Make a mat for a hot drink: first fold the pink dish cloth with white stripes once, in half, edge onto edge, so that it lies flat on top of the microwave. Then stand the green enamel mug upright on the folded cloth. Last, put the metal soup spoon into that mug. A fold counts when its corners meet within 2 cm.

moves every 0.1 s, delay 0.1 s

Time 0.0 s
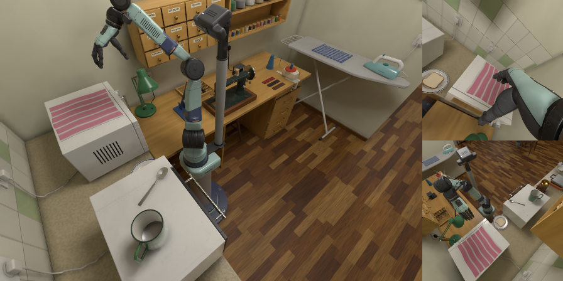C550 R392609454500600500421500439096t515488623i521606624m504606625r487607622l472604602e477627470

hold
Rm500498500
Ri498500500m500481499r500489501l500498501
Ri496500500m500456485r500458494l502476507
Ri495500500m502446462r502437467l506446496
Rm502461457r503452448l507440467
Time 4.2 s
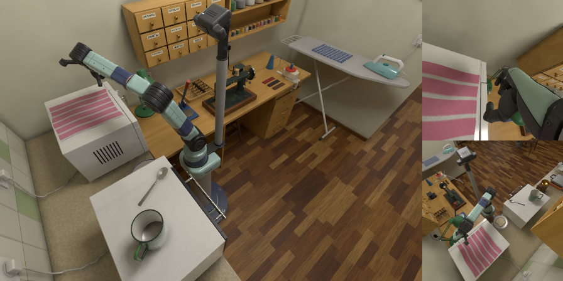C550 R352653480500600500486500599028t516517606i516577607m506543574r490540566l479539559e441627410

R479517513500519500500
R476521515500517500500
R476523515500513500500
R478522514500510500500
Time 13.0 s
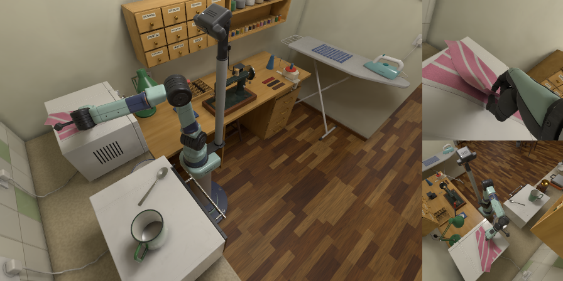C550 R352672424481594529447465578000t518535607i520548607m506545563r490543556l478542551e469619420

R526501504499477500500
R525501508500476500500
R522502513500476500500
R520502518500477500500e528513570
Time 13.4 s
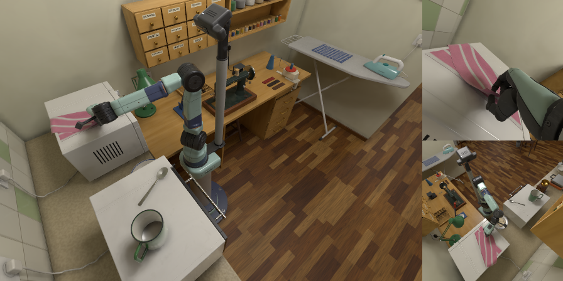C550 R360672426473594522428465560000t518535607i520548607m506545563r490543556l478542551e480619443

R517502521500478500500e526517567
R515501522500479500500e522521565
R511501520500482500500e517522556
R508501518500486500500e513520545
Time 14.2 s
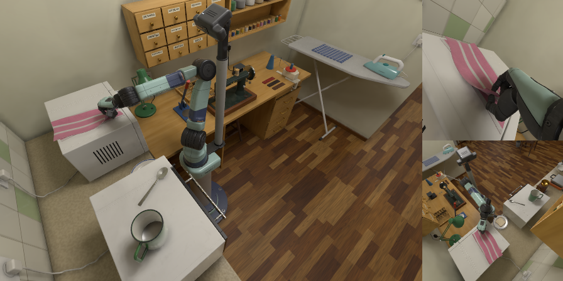C550 R367673437467594512412465531000t519535607i520548607m506545563r490543556l478542551e491630474

hold
hold
R501500501500499500500
R502500505499495498500
R503501509498492495500
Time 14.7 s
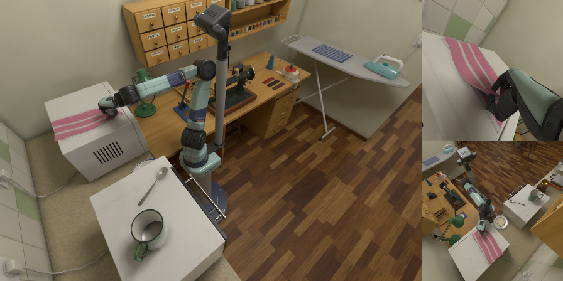C550 R367673437468594511411466530000t519535607i520548607m506545563r490543556l478542551e491631476

R503501510498491494500
R502502508499493495500
hold
hold
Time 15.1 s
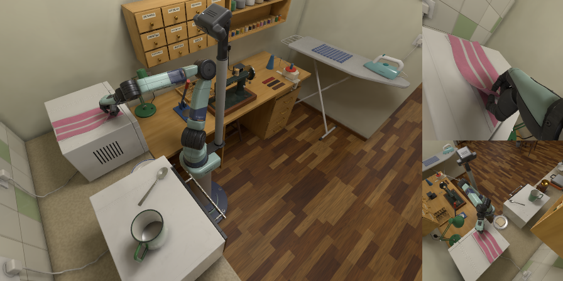C550 R368673440473596507407472522000t519535607i520548607m506545563r490543556l478542551e491635482

hold
hold
R503500503499497498500
R505500505499493497500
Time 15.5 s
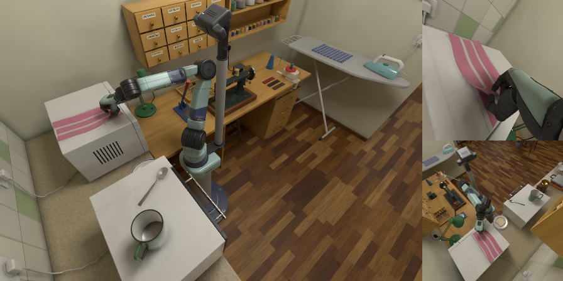C550 R368673440473596506406473521000t519535607i520548607m506545563r490543556l478542551e491635482

R505500506499492497500
R504500504500493498500
R502500503
hold
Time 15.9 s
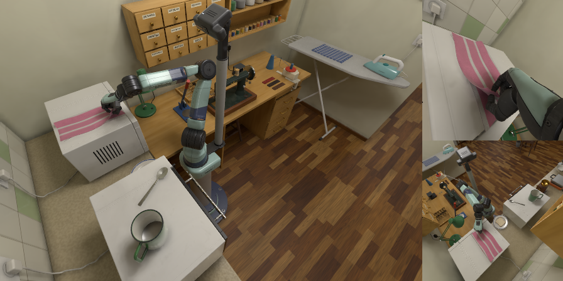C550 R370673442476597504404475514000t519535607i520548607m506545563r490543556l478542551e492638487

hold
hold
R501500502500498501500
R502499504500496502500
R503498506500495503500
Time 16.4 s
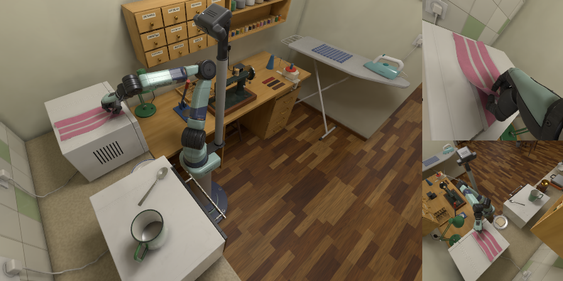C550 R370673442476597503404475513000t519535607i520548607m506545563r490543556l478542551e492639488

R502498505500495503500e502513514
hold
R501499501
hold
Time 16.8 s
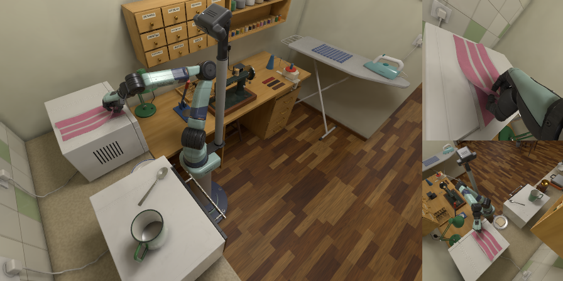C550 R370673444472596502404472508000t519535607i520548607m506545563r490543556l478542551e493643493

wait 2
Rt501518488
Rt500512492i502492491m500500502r500499502l500499501
Rt498495498i498513500m500499504r500499504l501498505
Rt497486501i497524501m500499509r501497507l501497506
Rt496482502i496528502m500499505r500498507l501498506
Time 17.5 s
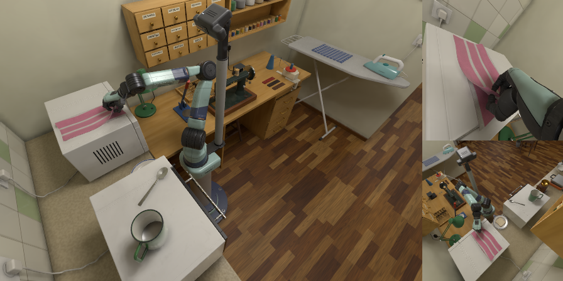C550 R371672444472596502404472507001t518533605i519554606m506544566r490542559l478540554e493644493

Rt498487501i498518500
Rt500494500i499507500m500500504r500500502
Ri500501500r500500502l500500501
Rl500500501
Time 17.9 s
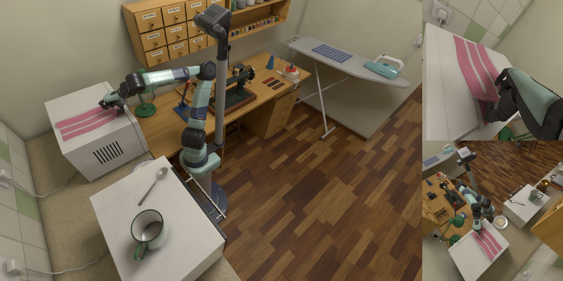C550 R371672444472596502404472507028t516517607i516577607m506543572r490540565l479539558e493644493

hold
hold
R500500497499502493500
R500500494499503485500
R500499491498504480500
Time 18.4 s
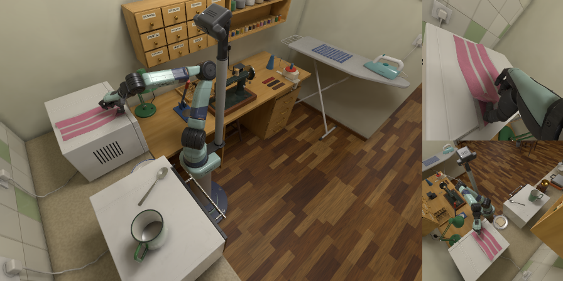C550 R371672443476597502403476509028t516517607i516577607m506544574r490540566l479539559e491642491

R501500491498504478500
R503504493498504478500e473484484
R505509496498502480500
R514508498498501486500
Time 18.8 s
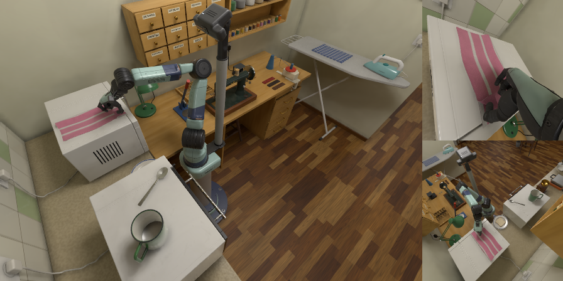C550 R372673441498600500401498513028t516517607i516577607m506544574r490540566l479539559e484637486

R523505498
R530502498
R532501499
R532500499
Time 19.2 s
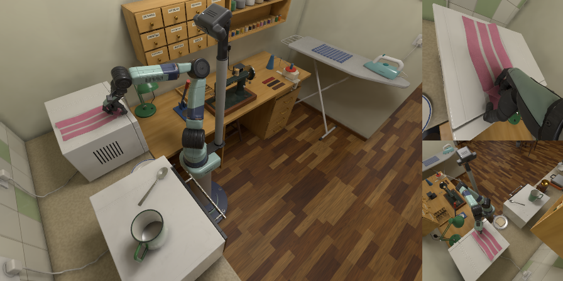C550 R380675440510600498401510514028t516517607i516577607m506544574r490540566l479539559e486638487

R531500499e518512512
R526500499
R521500499
R515500499
